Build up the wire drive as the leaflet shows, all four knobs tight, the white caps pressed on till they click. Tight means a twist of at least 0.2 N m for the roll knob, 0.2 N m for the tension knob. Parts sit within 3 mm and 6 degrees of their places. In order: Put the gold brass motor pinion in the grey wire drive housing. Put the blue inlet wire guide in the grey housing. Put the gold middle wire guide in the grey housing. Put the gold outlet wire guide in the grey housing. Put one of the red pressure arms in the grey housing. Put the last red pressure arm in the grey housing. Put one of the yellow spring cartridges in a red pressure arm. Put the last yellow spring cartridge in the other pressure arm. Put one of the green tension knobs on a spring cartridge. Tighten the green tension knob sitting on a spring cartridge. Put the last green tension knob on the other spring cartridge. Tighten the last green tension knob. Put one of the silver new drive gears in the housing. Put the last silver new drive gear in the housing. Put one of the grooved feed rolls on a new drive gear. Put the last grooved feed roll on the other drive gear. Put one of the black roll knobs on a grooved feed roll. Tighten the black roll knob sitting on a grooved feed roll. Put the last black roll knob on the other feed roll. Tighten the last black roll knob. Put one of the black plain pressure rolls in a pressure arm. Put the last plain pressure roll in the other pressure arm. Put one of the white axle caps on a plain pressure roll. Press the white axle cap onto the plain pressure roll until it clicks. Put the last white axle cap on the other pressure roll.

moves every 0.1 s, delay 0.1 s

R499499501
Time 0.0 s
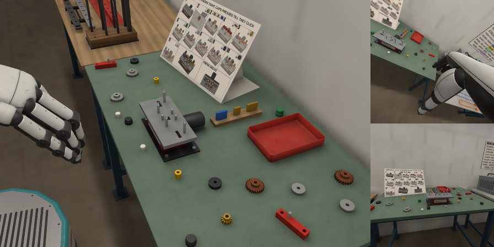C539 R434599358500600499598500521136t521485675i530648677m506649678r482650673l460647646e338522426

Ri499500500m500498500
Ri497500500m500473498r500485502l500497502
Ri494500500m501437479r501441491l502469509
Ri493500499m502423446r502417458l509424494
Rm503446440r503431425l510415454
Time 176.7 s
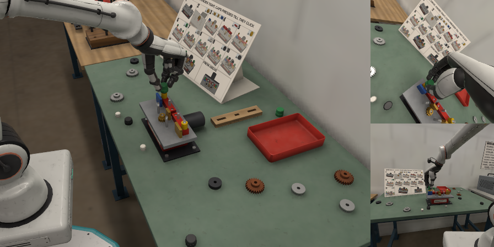C539 R485651488504600497569499572015t522547676i534582677m509585677r486561579l469559572e388554399

R500504499500506500500
R500504499499508500500
R500504499499508500500
R500504499500508500500
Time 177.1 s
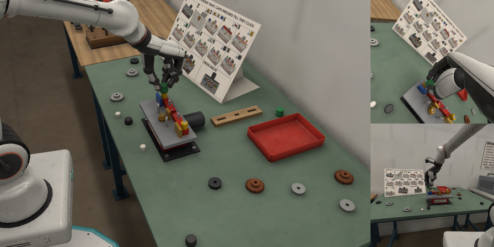C539 R485652488504600497576499565015t521547676i534582677m509585677r486561579l469559572e388554398

R500503499500509500500
R500503499500510500500
R500503499500510500500
R500503498499510500500
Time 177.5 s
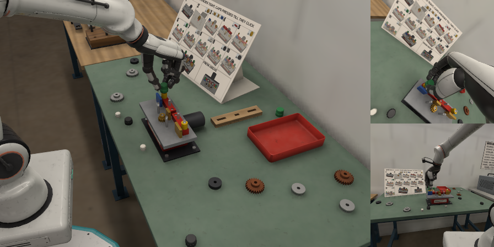C539 R485652488503600497584499554015t521547676i534582677m509585677r486561579l469559572e388554398

R500503498499511500500
R500503498499512500500
R500503498499513500500
R500503499500514500500
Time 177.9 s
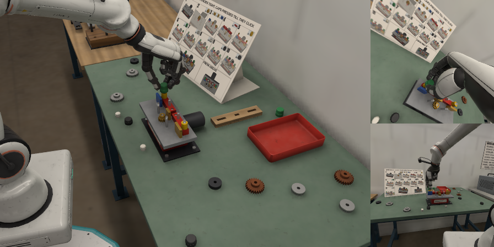C539 R485652488503600496592499539015t522547676i534582677m509585677r486561579l469559572e389554399

R500503499500516500500
R500503499499517500500
R500503499499518500500
R500503499499518500500
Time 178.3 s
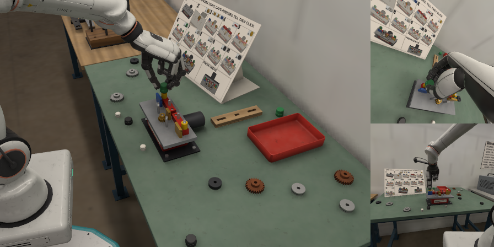C539 R485652488502600496599499515015t522547676i534582677m509585677r486561579l469559572e391554402

R500504498499518500500
R500503498499519501500
R500503498500519501500t503519494i498494498m499487495
R500503499499518500500
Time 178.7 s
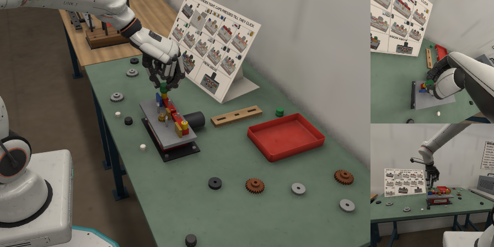C539 R485652488500600496599499487015t522547676i534582677m509585677r486561579l469559572e395555407

R500503498499518500500
R500503498499518501500
R500504499499519501500
R500504499499519501500
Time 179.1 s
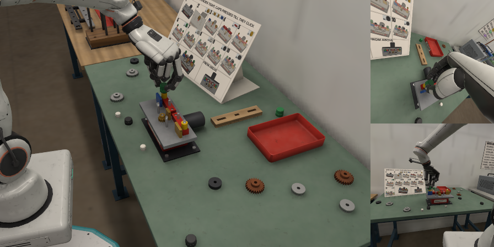C539 R485652488499600496592499461015t523547676i534582677m508584677r486561579l469559572e399556414

R500504498500518500500
R500504498500518500500
R500503499499518501500t500519494
R500503499499517501500
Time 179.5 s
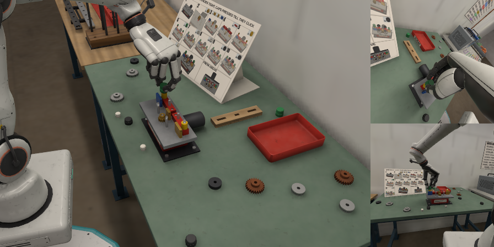C539 R486652487498600496578499437015t523547676i534582677m508584677r486561579l469559572e403558421

R500503498499515501500
R499503498500512501500
R499503498500509501500
R499503498500506501500
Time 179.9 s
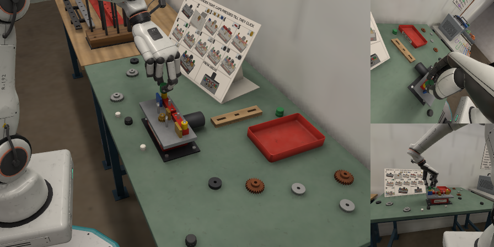C539 R486652487497600497563499423015t523547676i534582677m508584677r486561579l469559572e407560427

hold
hold
R499503499499503500500
R499503499499507500500
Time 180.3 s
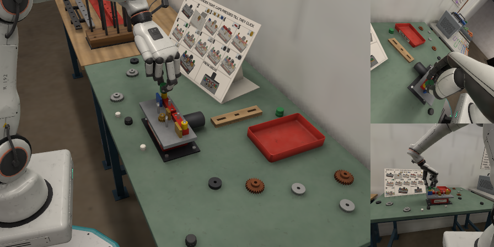C539 R486652487497600497560499420015t523547676i534582677m508584677r486561579l469559572e408561429

R499503498500511500500
R499503498500513501500
R499503498500516501500
R499503498500518501500
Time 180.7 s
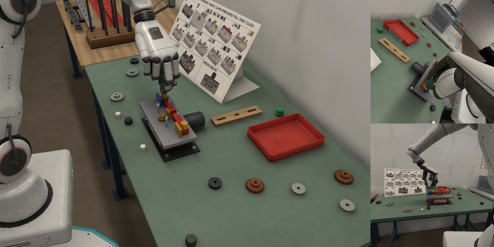C539 R486652487496600497545499411015t523547676i534582677m508584677r486561579l469559572e411562432

R499503498500518501500
R499503498500518500500t499518494m500488494
R499503498500518500500
R499503498500518501500
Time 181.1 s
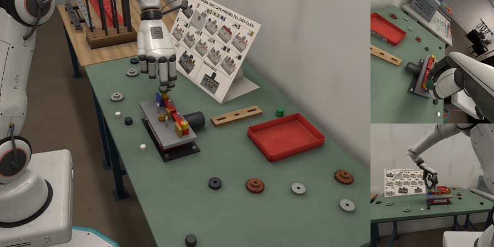C539 R485652487496600499520499402015t522547676i534582677m508584677r486561579l469559572e416566437

R499503498500518501500
R498503498500518501500
R498503499500517501500
R499503499500518501500
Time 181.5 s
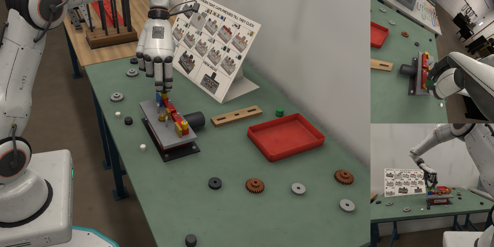C539 R485652487496600500493500400015t522547676i534582677m509584677r486561579l469559572e421569440

R498503498500518501500
R498503498500518501500
R498503499500518501500
R499503499500518501500
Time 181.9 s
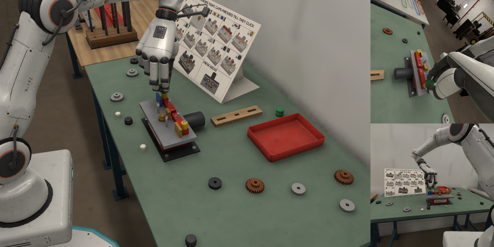C539 R485652486496600501466499406015t522547676i534582677m509584677r486561579l469559572e426573442

R499503499500518501500
R499503499500518501500
R499502499501518501500
R499502498501517500500
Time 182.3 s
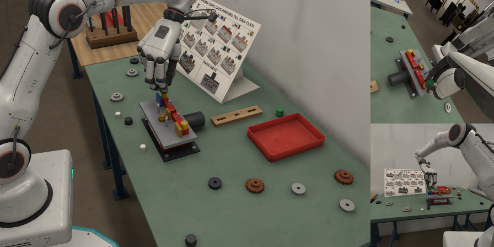C539 R485652486496600502442499418015t521547676i534582677m509584677r486561579l469559572e430576443

R498502498500518500500
R499502499500518501500
R499502499501518501500
R499502498501518501500
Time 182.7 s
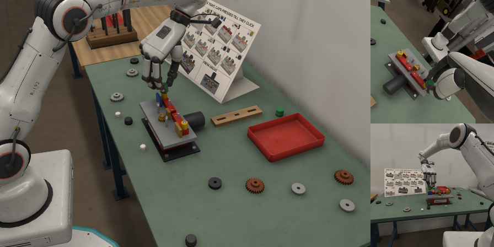C539 R485652486497600503423499437015t521547676i534582677m509584677r486561579l469559572e433577441

R499502498501518500500
R499502499500518500500
R499502499500518500500
R499502499501517501500
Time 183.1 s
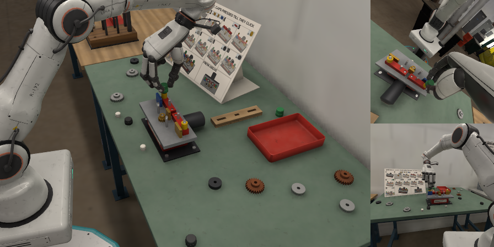C539 R484652486498600503408499460015t521547676i534582677m509584677r486561579l469559572e435576438

R499501499501516500500
R499501499501514500500
R499501499501511500500
R499501499501509500500
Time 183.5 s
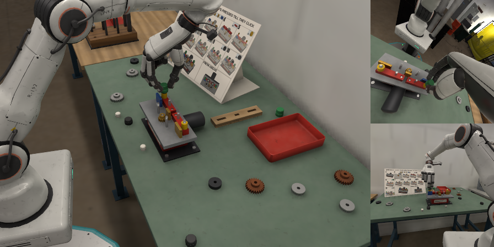C539 R484652486499600504402499481015t521547676i534582677m509584677r486561579l469559572e436575435

R499501499501505500500
hold
hold
R500500499
R500498499
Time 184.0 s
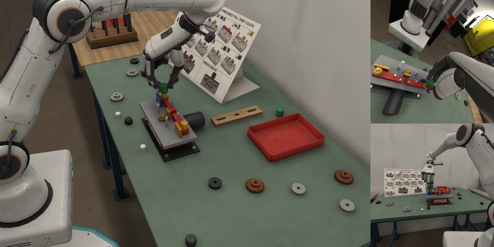C539 R484652486499600505401499487015t521547676i534582677m509584677r486561579l469559572e435574434

R500497499t502519495
R500496499
R499495499
R499495499
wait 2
R499497499t502522493i498491498m499484493
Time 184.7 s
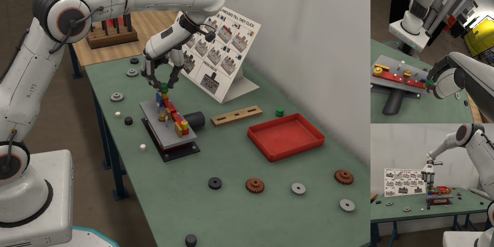C539 R484652486499600505401499487015t522547677i534582678m509585677r486561579l469559572e435574434

R499499499t501517495i499493498m499488495
R498499499499500500500t500506498i499498499m500496498
R498499500498500500500t500499500i500501500m500501500
R498500501498500499500t500499500i500502500m501502500
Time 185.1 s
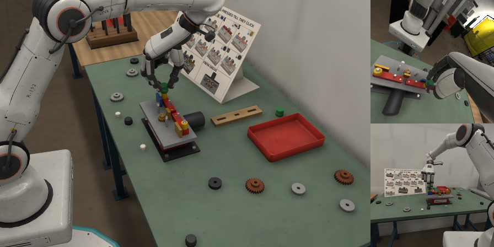C539 R484652486499600504401499487016t522546677i534582678m508585677r486561579l469559572e435574434

R498500500498500499500t500499500i500502500m500502500
Rt499498500i500503500m500503500
R499500499500499500500t499495500i500507500m500506500r500499502l500499502
R499500499500492500500t499489499i500512500m500511500
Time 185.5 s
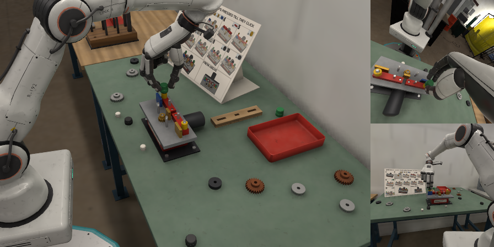C539 R484652487500600501401500487022t522543677i534586678m509588677r486561579l469559572e435574435

R499499499500483500500i500512500m500510500r500497508l501497507
R499499499500475500500t500494500r500498505l501498504
R500500499500467500500t500499500r500496506l501498508
R500500499499461499500r500497505
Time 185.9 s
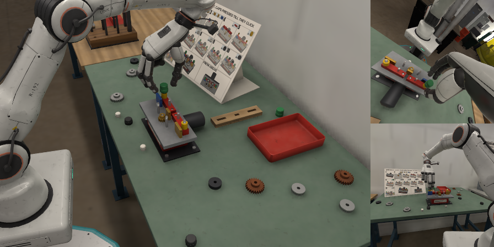C539 R484652487499600502409500459045t521533676i534599678m509599678r486558586l469556578e435575438

R499499499499457499500l501499505
R499499499499455499500r500500503
R499499499499455499500r500501502l500500502
R499499499498456499500
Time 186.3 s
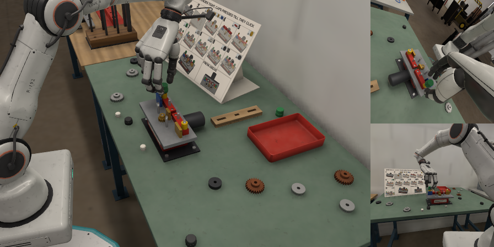C539 R485652487499600502453501412044t521534676i534599678m509599678r486555592l470555584e428574442

R499499498498455499500r500501502
R499499499499455499500
R499498499500455499500r500501501
R499498499500455499500
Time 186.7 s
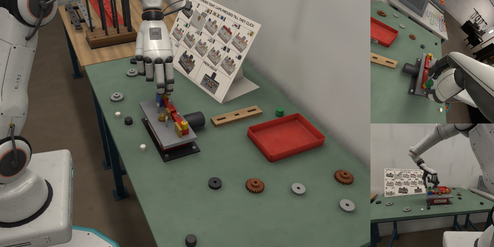C539 R485652486498600500519501402044t521534676i534599678m509599678r486557594l470555585e417566437

R499498499500455499500
R499499499500455499500
R499498499501455499500
R499498499501455499500
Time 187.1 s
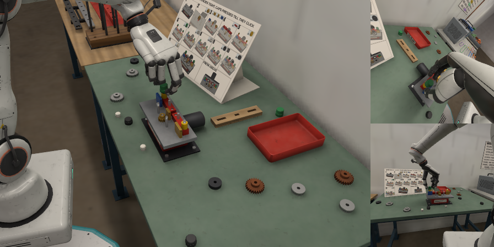C539 R485652487498600498577500436044t521534676i534599678m509599678r486557594l470555585e405558423

R499498498501455499500
R499499498501456499500
R499498498502456499500
R499498499502462499500
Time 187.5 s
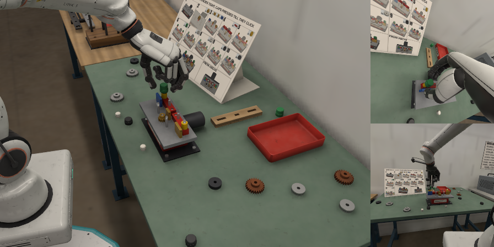C539 R485652487499600497600501499044t521534676i534599678m509599678r486557594l470555585e395555406

R500498499502469499500
R500498498502473500500
R501498498502477500500
R501498498502479499500
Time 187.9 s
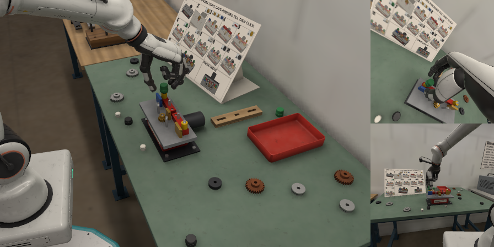C539 R485652488500600498590501544044t521534676i534599678m509599678r486557594l470555585e389554399

R500500498501480500500
R500499498501481500500
R501499499501481500500
R501500498501481500500
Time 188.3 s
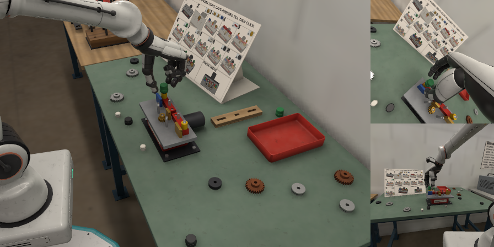C539 R485652488501600498572501569044t521534676i534599678m509599678r486557594l470555585e388554399

R500500498501480501500
R500499499501479501500
R501499500501477500500
R501500499501474500500
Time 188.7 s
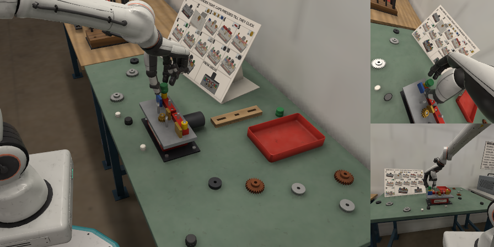C539 R484652488502600498547501588044t521534676i534599678m509599678r486557594l470555585e391554401

R501499499501471501500
R501499499501468501500
R501500499500465501500
R501500499500461502500
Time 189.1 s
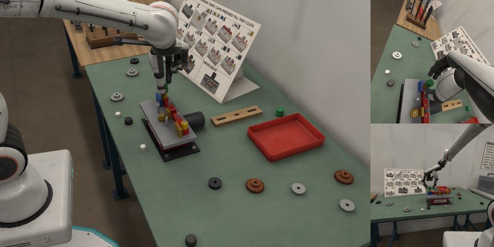C539 R484652488503600500502500600044t521534676i534599678m509599678r486557594l470555585e400555406

R500500499500458502500
R500500499500459502500
R500500499499463502500
R500500499499470501500
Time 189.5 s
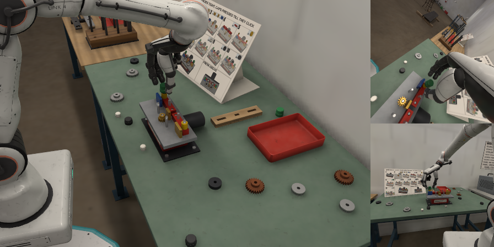C539 R484652488503600502444500583044t521534676i534599678m509599678r486557594l470555585e417559414

R500500499499478501500
R499500499499488502500
R500500499499496502500
hold
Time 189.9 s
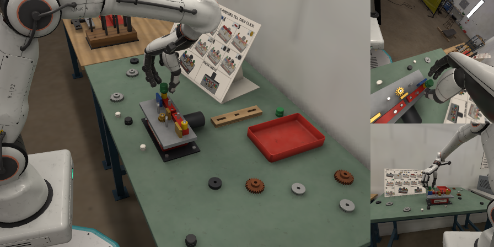C539 R484652488501600502423500564044t521534676i534599678m509599678r486557594l470555585e425564420

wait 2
R499499499
hold
R498499498
hold
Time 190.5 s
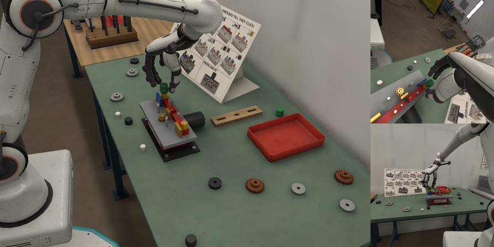C539 R484652488501600501423500564044t521534676i534599678m509599678r486557594l470555585e426564421

hold
hold
Rt500504500i500495500m500496500
hold
Ri500495500m500496500
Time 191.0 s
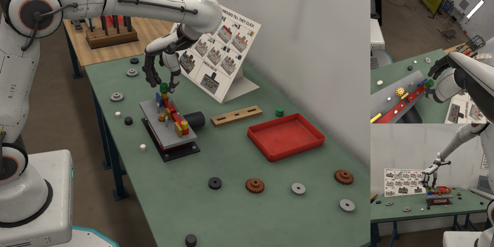C539 R484652487501600501423500564040t521536676i534596678m509597678r486557594l470555585e426564421

Rt500503500i500495500m500496500
Rt500503500i500495500m500496500
Ri500495500m500496500
Rt500503500i500495500m500496500
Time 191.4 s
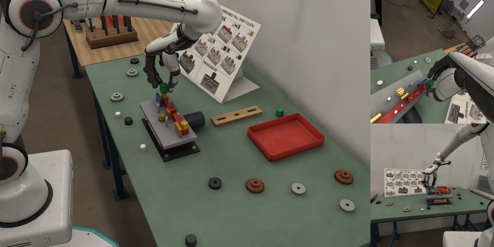C539 R484652487501600501423500564030t521539676i534590678m509592678r486557594l470555585e426564421

Rt500503500i500495500m500496500
Rt500503500i500495500m500496500
Rt500504500i500495500m500496500
Rt500504500i500495500m500496500
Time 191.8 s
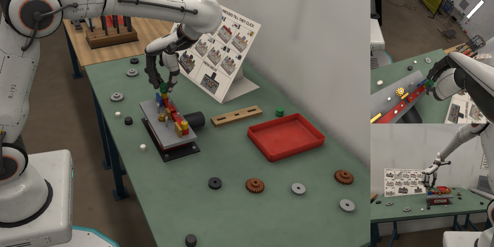C539 R484652487501600501423500564021t522543676i534584678m509587678r486557594l470555585e426564421

Rt500504500i500494500m500496500
Rt500503499i499498499m500499499
Rt501512496i498494497m500495497r500500497l501500497
R500499499t502521494i497491496m500491496r500500496l501501496
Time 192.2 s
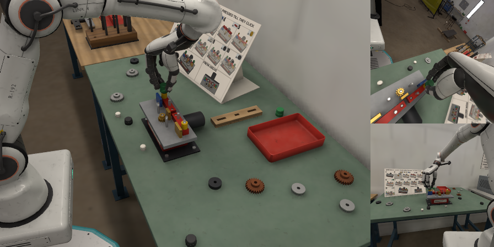C539 R484652487501600501423500564018t522544676i534581678m509585678r486557594l470555585e426564421

Rt502524493i498488496m500490496r500500496
Rt502523493m499489496r500500496l501501496
R499498499500502499500i498487495r500500496
R499498499500506499500r500501496l500501497
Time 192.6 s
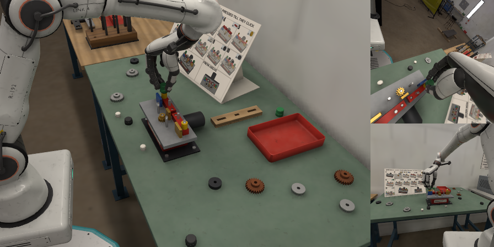C539 R484652487501600501424500564015t522547676i534581678m509584677r486557588l470557580e426564421

R499498499500512500500r500501496l500501497
R500498499500517500500
R500498499501521500500i497489496m500489495r500501496l500501497
R499498499501523499500
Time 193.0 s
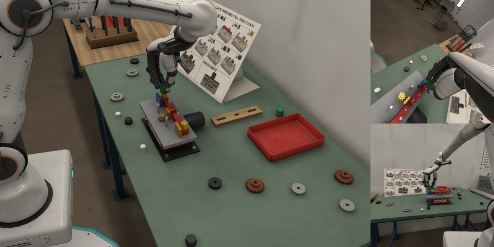C539 R484652487500600500438500579014t522547676i535580678m508584677r486558584l470558576e422562418

R499498499501524499500r499501497l500501497
R500498499501525499500
R500498499501525499500r499502498l500501498
R500498498500524499500
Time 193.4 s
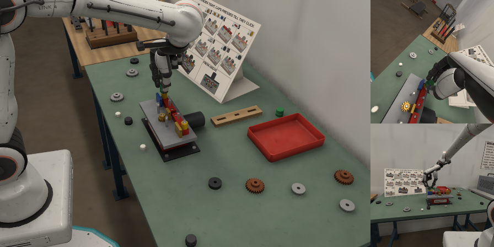C539 R484652488500600500472500596014t522547676i534580678m509584677r486559580l469559573e413558412

R500498498500523499500
R500498498500522498500
R500498498500521498500
R500498498500520499500
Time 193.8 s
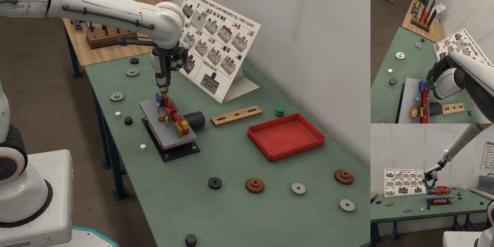C539 R484652488500600499507500600014t522547676i534581678m509585678r485560580l469560572e403555408

R500497498500518499500
R500498498500517498500
R500498498500516498500
R500498498500515499500
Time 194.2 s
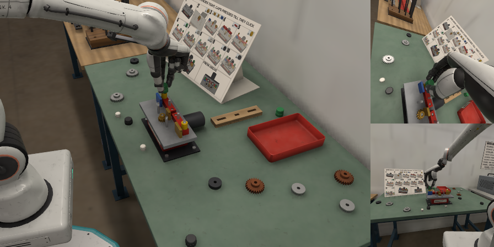C539 R484652488501600500534500594014t522547676i534581678m509585678r485560580l469560572e395554404

R500498498500514499500
R500498498500513499500
R500498498499512499500
R500498498499511499500
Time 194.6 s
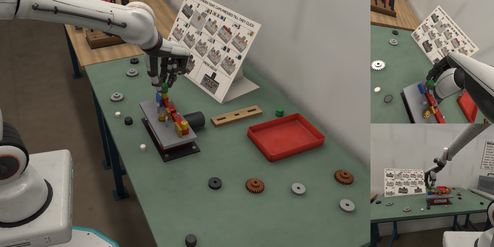C539 R484652488501600500554500584014t522547676i534581678m509585678r485560580l469560572e391554401

R500498498499510499500
R500498498499510500500
R500498497500510500500
R500498497500510499500
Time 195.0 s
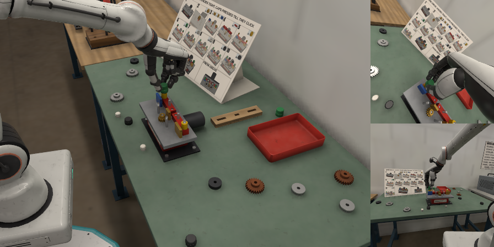C539 R485652488500600500567500574014t522547676i534581678m509585678r485560580l469560572e389554400

R500498497499509499500
R500498497499508500500
R500498497499507500500
R500498497499505500500
